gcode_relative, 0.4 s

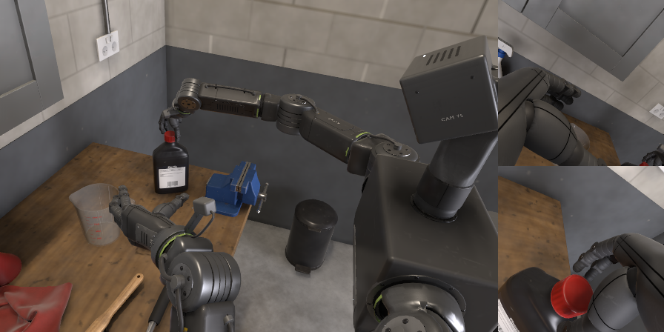R 683 -453 222, 0 0 -100, 81 -59 0, 53, tips 9 6 104, 22 71 106, 3 73 105, -8 34 50, -19 34 45. L 485 64 435, 24 -95 -19, -97 -24 -1, 81, tips 13 10 103, 18 -89 104, 3 -89 105, -11 -90 102, -24 -88 86. Camera 270 478 823, 13 -81 -57, -97 -23 11

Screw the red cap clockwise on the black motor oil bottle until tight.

T1 G91 G1 X-0.3 Y0.1 Z1.3 A0.0 B0.0 C0.0 S56.0
T1 M100 (thumb) 1.9 2.1 0.2
T1 M100 (index) 0.0 -1.6 0.1
T1 M100 (middle) 1.3 -2.3 0.1
T1 M100 (ring) 0.0 -0.1 1.7
T1 M100 (little) 0.9 -0.3 3.0
T2 G91 G1 X0.0 Y0.1 Z0.0
